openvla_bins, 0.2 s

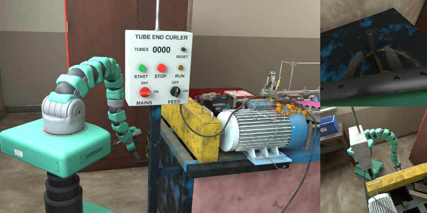R -146 298 1843, 37 73 57, -28 -50 82, 50. Camera 1229, 4 -95 -29

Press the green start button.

125 94 111 127 119 127 115
